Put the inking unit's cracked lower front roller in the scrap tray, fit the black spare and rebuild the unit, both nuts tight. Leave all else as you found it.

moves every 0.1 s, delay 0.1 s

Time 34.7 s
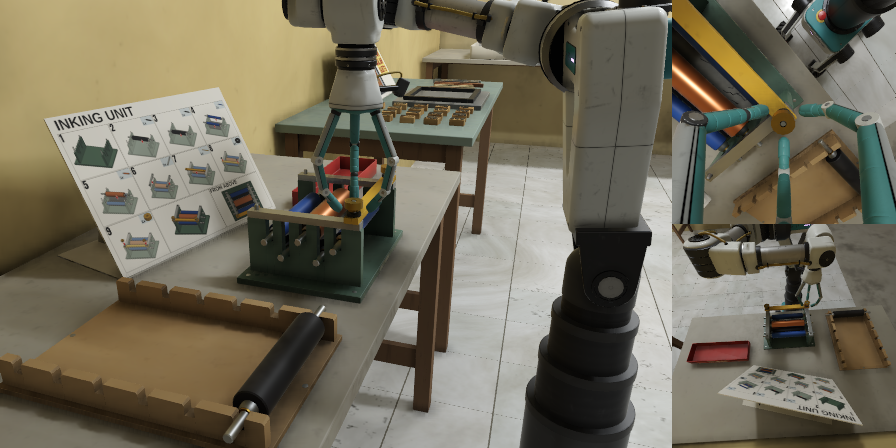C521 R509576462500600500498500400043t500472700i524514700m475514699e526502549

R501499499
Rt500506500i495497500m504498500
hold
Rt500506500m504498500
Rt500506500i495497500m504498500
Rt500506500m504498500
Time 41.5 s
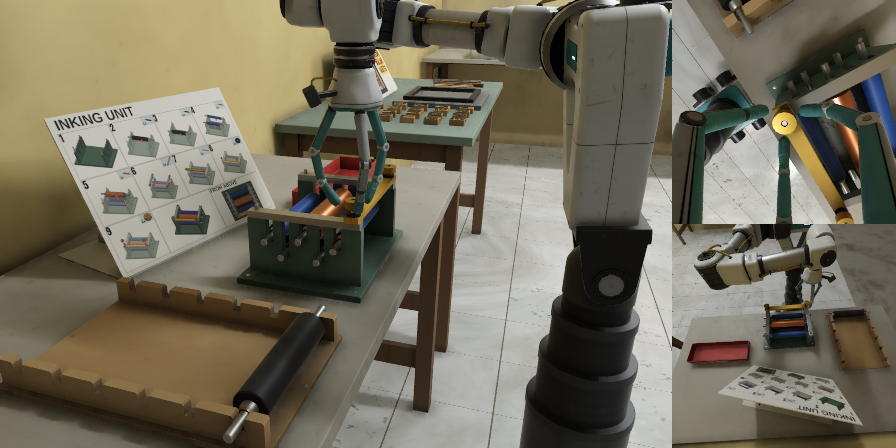C521 R509576462500600501499499600043t500472699i524514699m476514699e524512548

R501500499500566500500e503495503
R501499499500566500500
R501499499500566500500
R501498499500566500500
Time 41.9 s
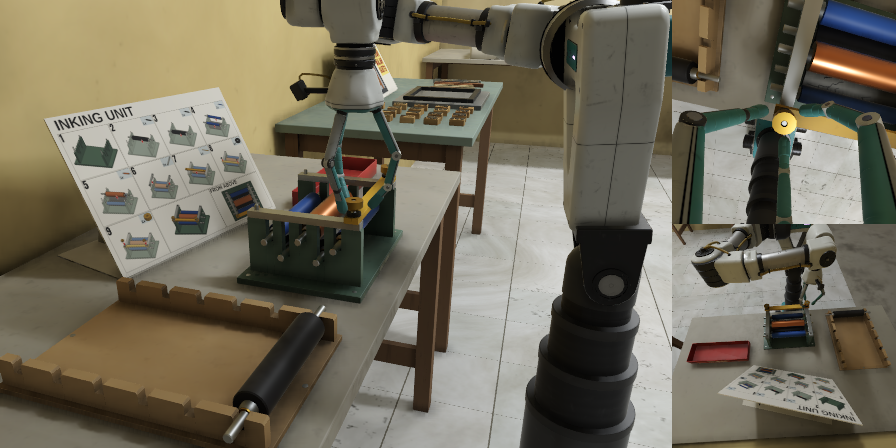C521 R509576462500600501573500568043t500472699i524514699m476514699e525510549

R501498499500566500500
R501499499500566500500
R501499499500565500500e503492502
R501499499500565500500
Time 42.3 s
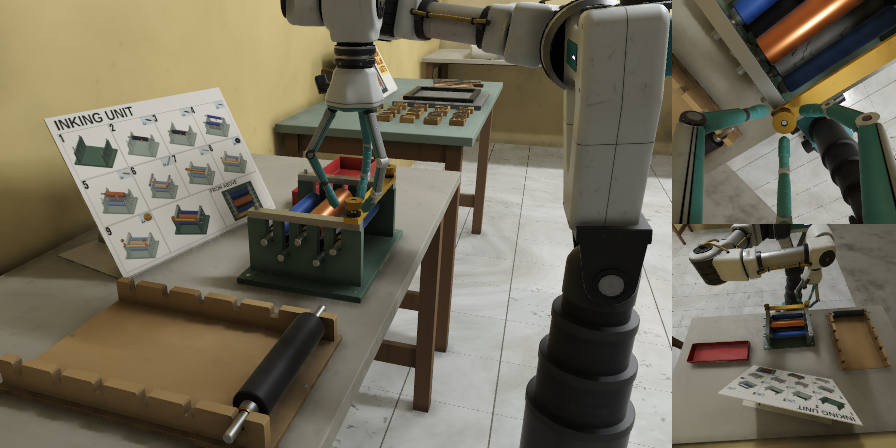C521 R509576462500600500600500493043t500472699i524514699m476514699e525508549

R501499499500566500500
R501500499500566500500
R501500499501566500500
R501499498500566500500e503491501
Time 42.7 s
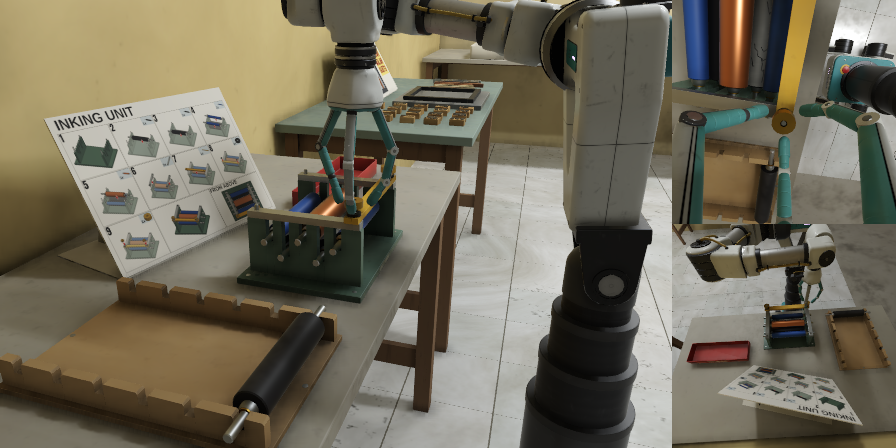C521 R509576462501600500563500422043t500472699i524514699m476514699e526505549

R501499498500566500500e503490501
R501499499500554500500
R501499499500532500500
hold
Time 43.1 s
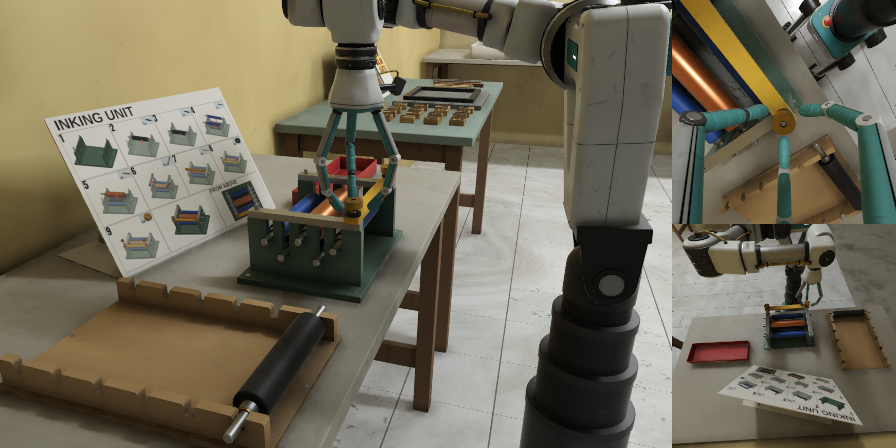C521 R509576462500600500499500400043t500472699i524514699m476514699e526502549

hold
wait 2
Rt500504500i496497500m504497500
hold
Rt500504500i496498500
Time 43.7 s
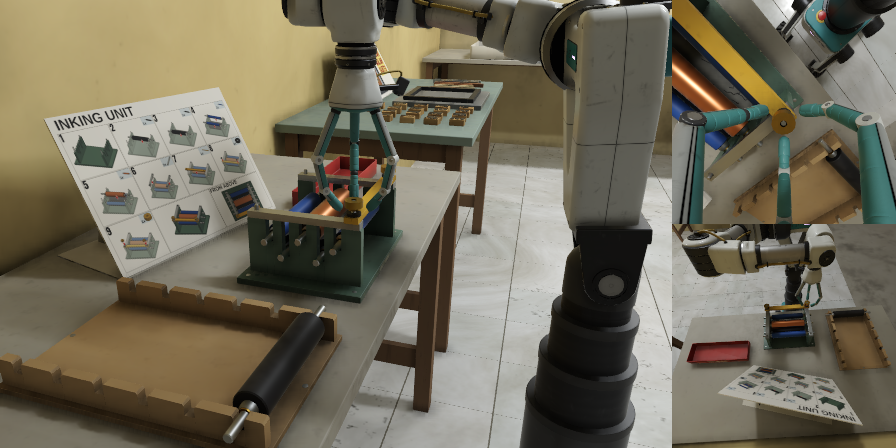C521 R509576462500600500498500400039t500474699i522513699m478513699e526501549

Rt500504500i496498500m504498500
Rt500504500i496498500m504498500
Rt500504500i496498500m504498500
Rt500504500i496498500m504498500
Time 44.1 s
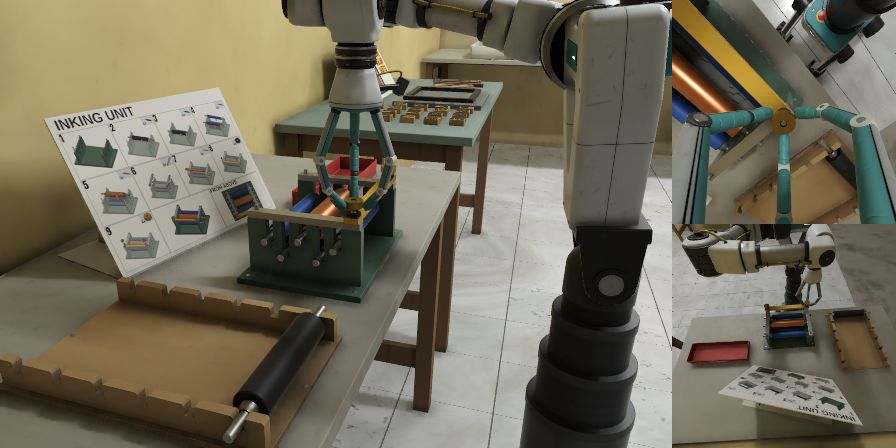C521 R509576462500600500498500400028t500479699i517510699m482510699e526502549

Rt500504500i496498500m499500500
Rt500502499i496497498m504497498
Rt500509497i487492495m514492495
Rt500513496i483490493m519489493
Rt500512496
R501499499500488500500m516490494
R501499499500466500500
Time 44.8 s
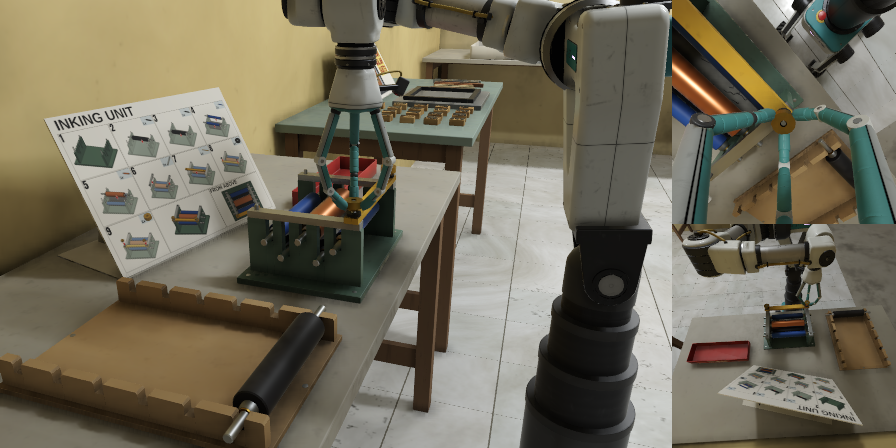C521 R509576462500600500502500400023t500482699i515509699m484509699e526502549

R501499499500447500500
R501499499500437500500i485489494m517491494
R501498499501434500500
R501498499501434500500t500513496i484488493m518490493e500507501
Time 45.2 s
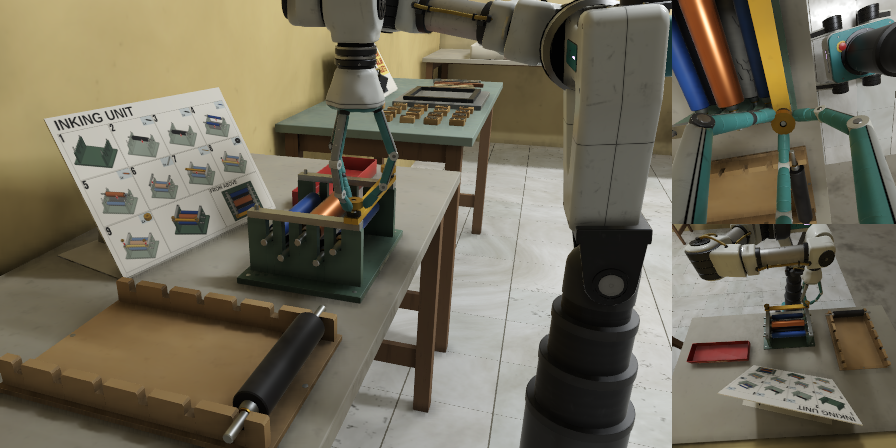C521 R509576462501600500567499426023t500482699i515509699m484509699e526505549

R501498498501434500500e500506502
R501498498500434500500t500514496i483488493m519490493e500506502
R501498498500434500500t500513496i484489494m518491494e500508502
R501498498500434500500t500515495i481488492m520489492e500508502
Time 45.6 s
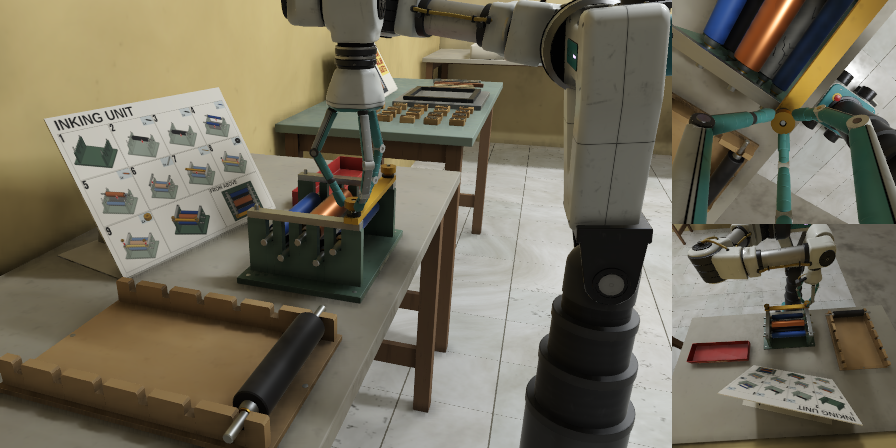C521 R509576462501600501600499509023t500482699i515509699m485509699e525507549

R501498498500434500500t500513496i483489494m517490494e500508501
R501498498500434500500i483489493e500507501
R501498498500434500500t500515495i480488492m518489493
R501498498500434500500t500517494i478486490m521487491
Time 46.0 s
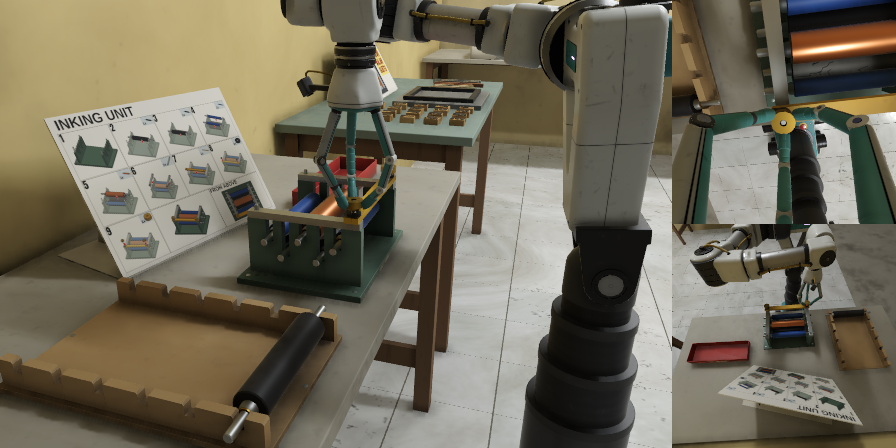C521 R509576462500600501569499573023t500482699i515509699m485509699e525510549

R501499499500434500500t500518494i477485490m522486491
R501499499500434500500
R501499499500434500500t500517494
R502499498500434500500e501504502
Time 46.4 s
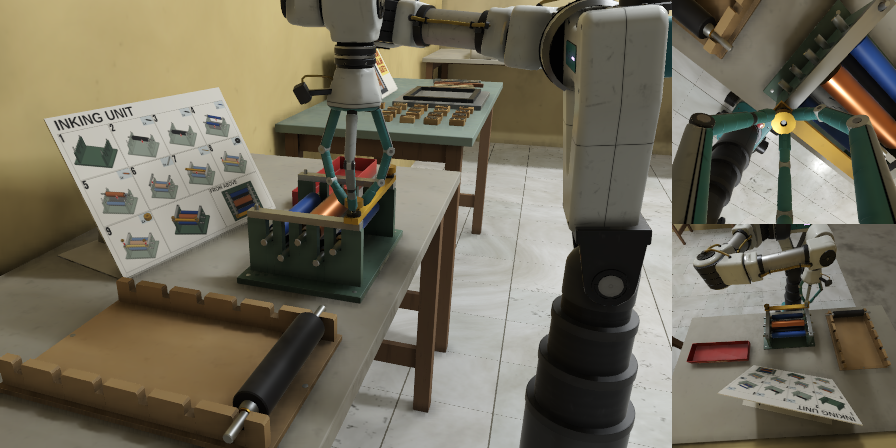C521 R509575463499600500493500600023t500482698i515509699m485510699e524513549

R502498498500434500500
R502498498500434500500
R501498498500434500500
R502498498500434500500i476485489m521484490
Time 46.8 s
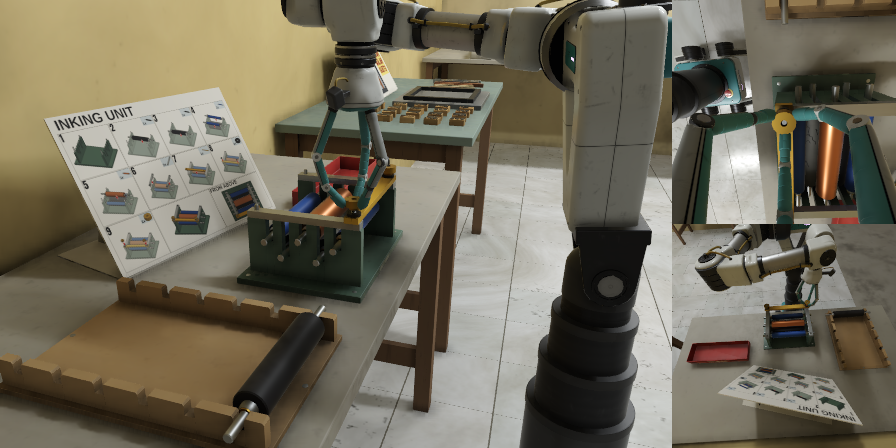C521 R509575462499600500422499563023t500483698i515509699m485510699e524514548

R502498498500434500500
R501498499501434500500e502504502
R501498499501434500500e501503501
R501498498501434500500e501503501
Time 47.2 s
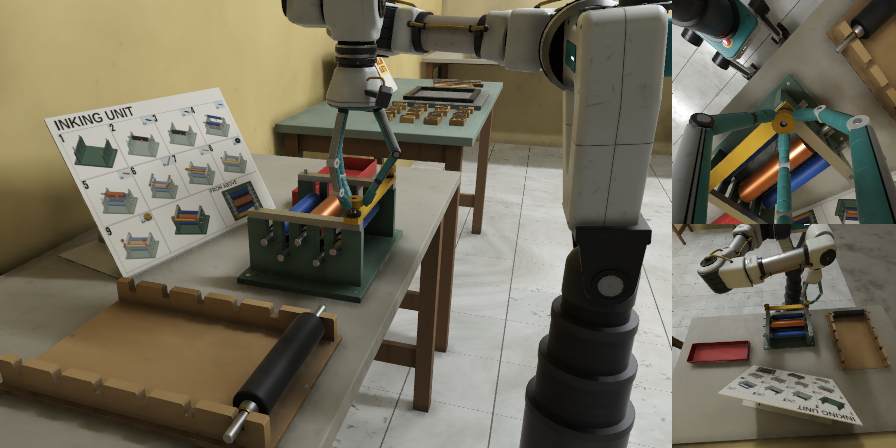C521 R509575462499600500401499485022t500482698i514509699m485509699e524516548

R501499498500434499500e501505502
R501499499500434499500
R501499499500446500500i479485490
R501499499500468500500
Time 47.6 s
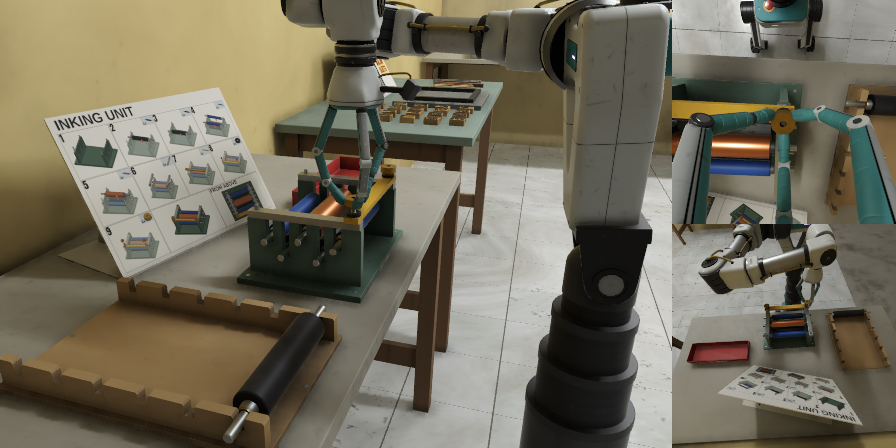C521 R509575462500600499441499419022t500482698i514509699m484509699e524517548

hold
Rt500514496i482487493m519487493
Rt500511497i486489494m515489494
hold
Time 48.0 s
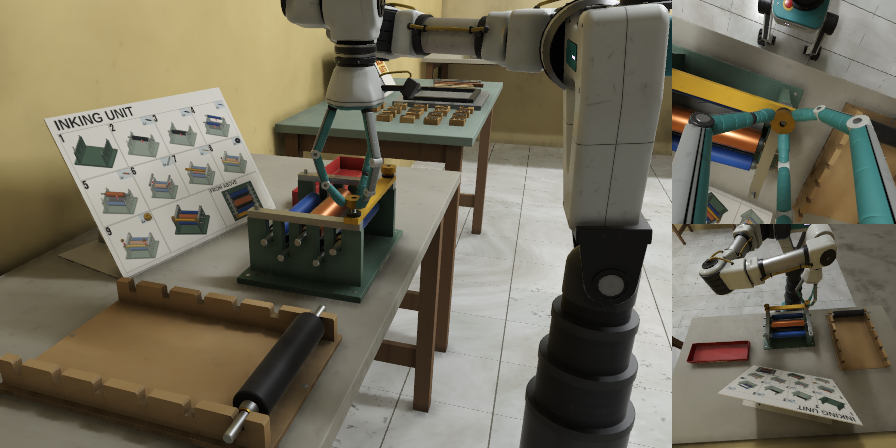C521 R509575462500600499450499413023t500481699i515509699m484509699e524518548

R501498499
R501496499t500512496
R501494499
R501492499t500514496i483488493m518488493
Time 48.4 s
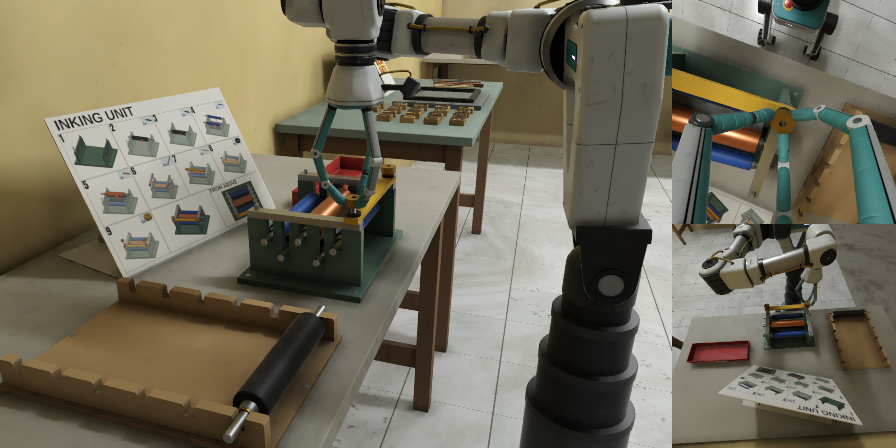C521 R509574462500600499450499413023t500481698i515508699m484509699e524517548

R501491499t500512496i486489494m516490494
R501489499
R501487499
R501485498m515490494
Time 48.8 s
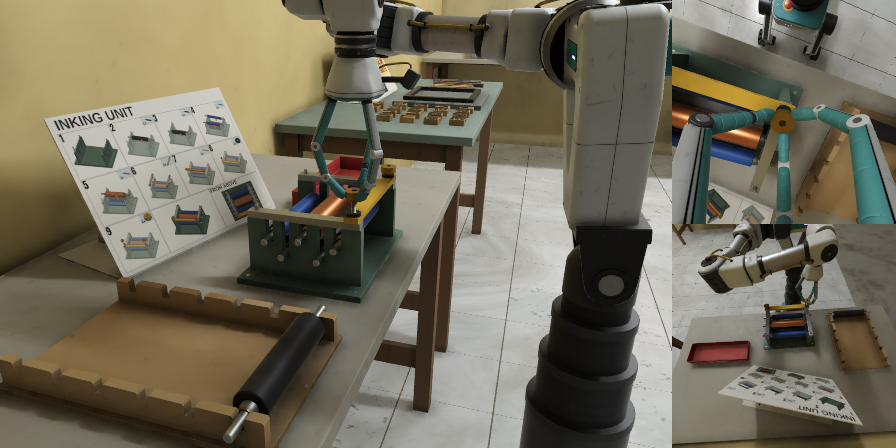C521 R509571462500600499450499413023t500481698i515508699m485509699e524516548

R500488498
R500492498t500514496i484490494m516489494
Rt500516495i482488492m518487492
Rt500518494i480487491m521486491
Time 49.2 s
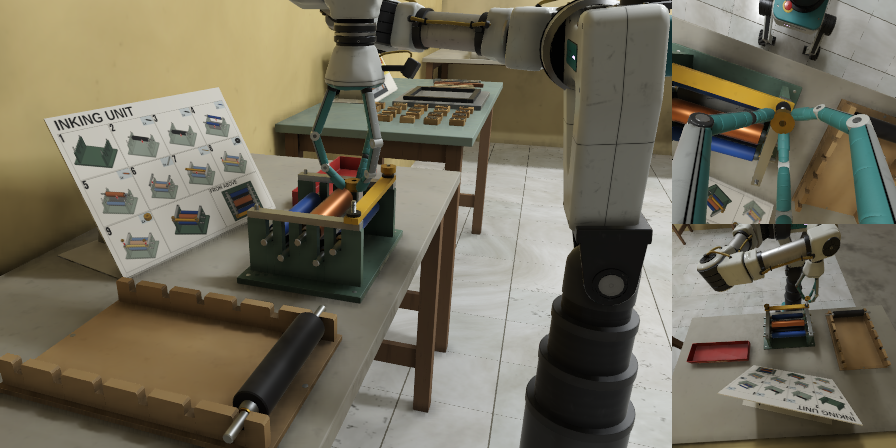C521 R509568462500600499450500413023t500481698i515508699m485508699e523514547

Rt500519494i479486491m522485490
hold
R500499499500501500500
R499499498500504500500
R497499497501508500500
R496500494501512500500
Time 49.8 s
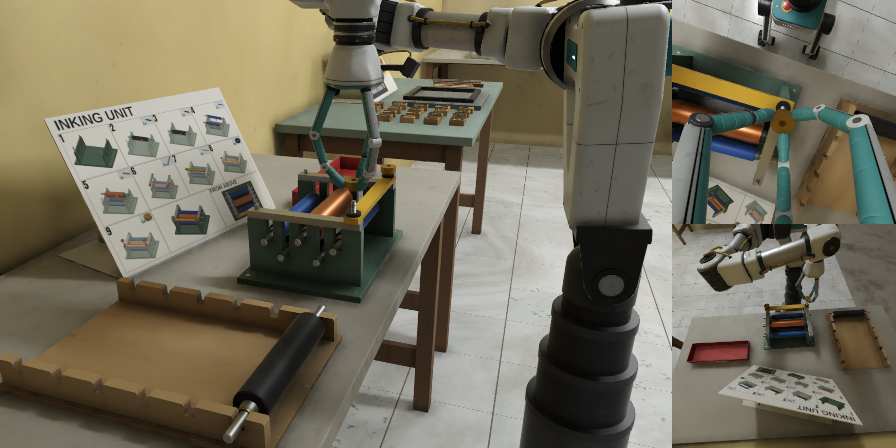C521 R508568462501600499446500416023t500481698i515508699m485508699e523514547

R494499493500516500500
R493499493500519501500
R492499494500521501500
R491500493500522501500
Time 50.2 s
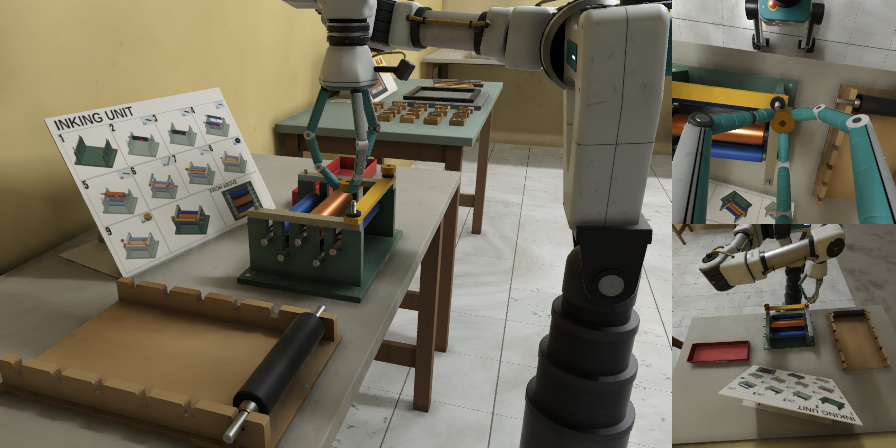C521 R505568460500600500429500430023t500481698i515508699m485508699e522513545

R490500492500522500500
R489499492500522500500
R489499492500522500500
R489500492500522501500
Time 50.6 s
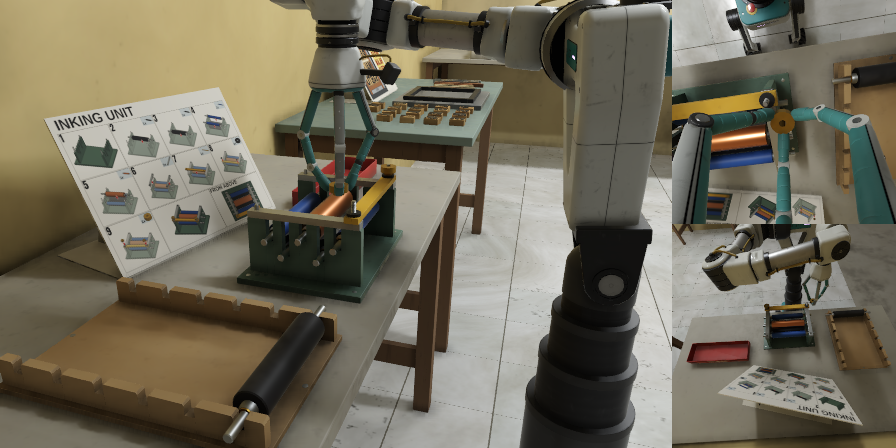C521 R501568458500600500412500452023t500481698i515508699m485508699e520512542

R490501493500522501500
R490500493500522501500e498496496
R491500493500522500500e498496496
R491499493500522500500
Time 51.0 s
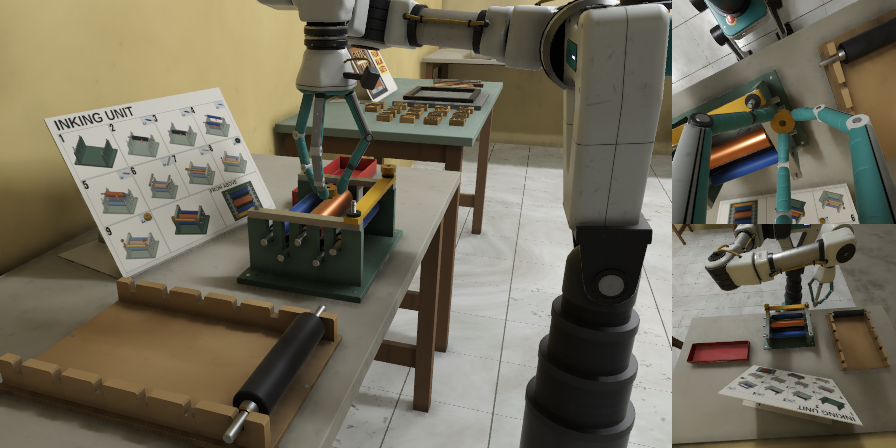C521 R497569456499600500402499478023t500481698i515508699m485508699e519511540

R491500492500522500500
R490500492500522500500t500518494i479485491m521484490
R490500492500522501500
R490500493500522501500
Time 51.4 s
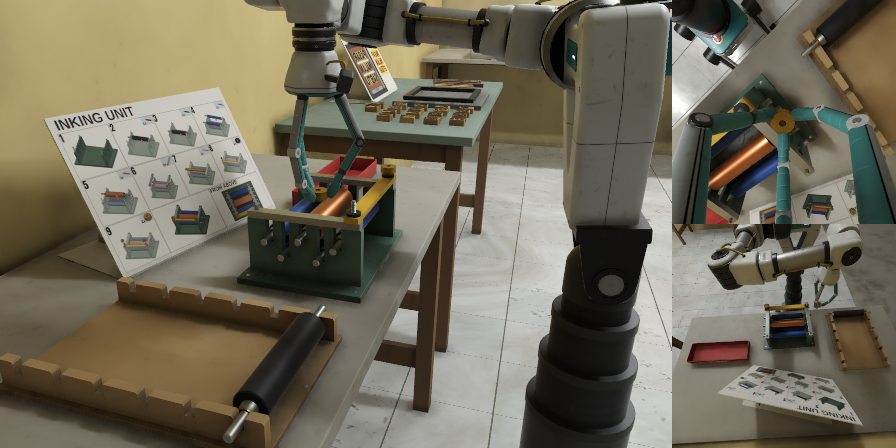C521 R493569453500600500400500506023t500481698i515508699m485508699e517511537

R491499493500522501500
R491499493500522500500
R491500493500522500500
R491500493500522500500
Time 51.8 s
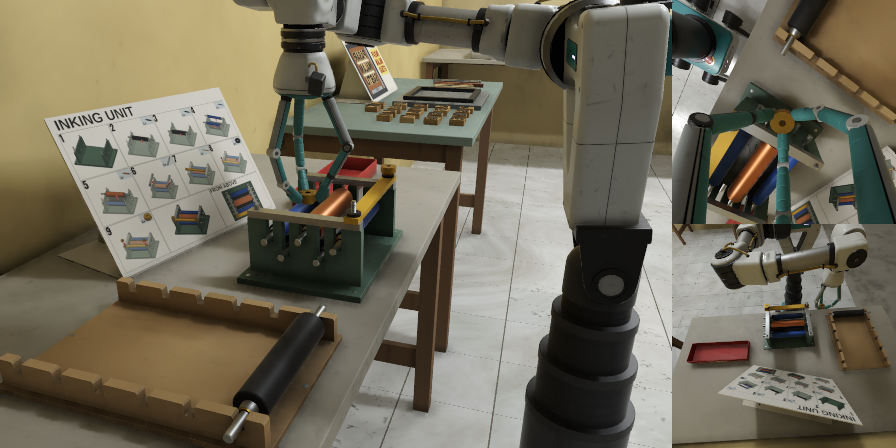C521 R489569451499600500407499537023t500481698i515508699m485508699e516510534

R491500492500522501500
R490499492500522501500
R491499492500522500500
R491500493500523500500
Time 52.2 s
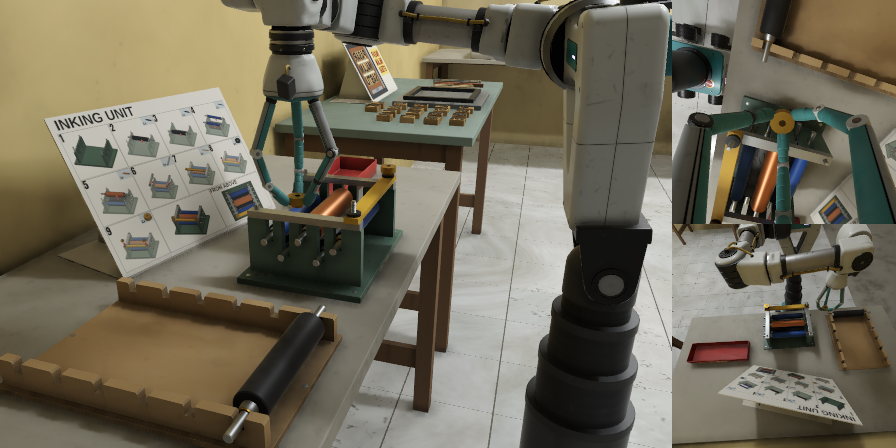C521 R486569449499600500419499558023t500481698i515508699m485508699e514510531

R493503494500523500500
R495505496500522501500i481485491m521485491
R498508497500522501500
R499511499500522501500
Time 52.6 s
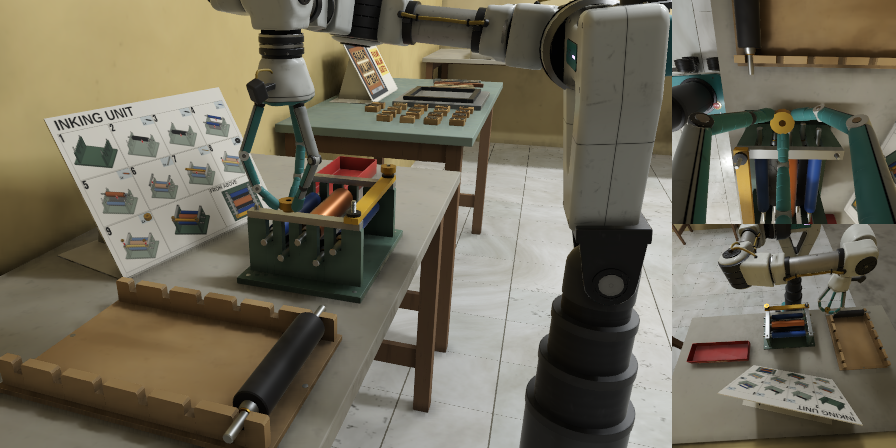C521 R484571448499600500438499579023t500481698i515507699m485508699e514510530

R500512499500522500500
R499512499500522500500
R499512499500522500500
R499512500500522500500
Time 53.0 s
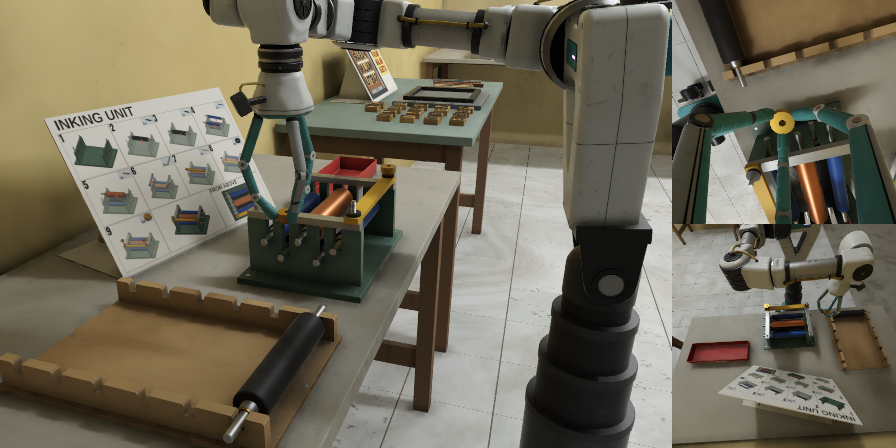C521 R483576448499600501462499593023t500481698i515507699m485508699e514512530

R499512500500522500500
R498511500500523501500
R498511499500523501500e500503502
R499512499500522500500e500504502
